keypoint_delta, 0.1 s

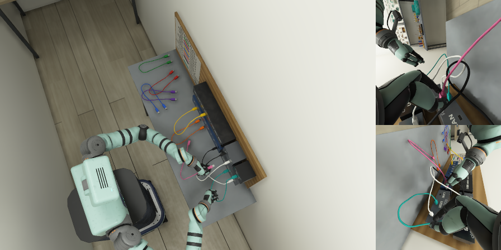R 185 1550 170, 71 71 3, -4 0 100, 0, tips 13 32 104, 13 47 106, 6 36 62. L 149 1564 328, 71 64 30, -38 -2 93, 3, tips 14 -27 105, 13 -49 106, 6 -38 53. Base. Camera 2576, 2 94 35, 100 -2 0

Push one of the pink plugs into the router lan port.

R500500500500500500500500500t500500500i500500499m500500500 L519522516503499495499499504t501481493i504521491m500500500 B500500500
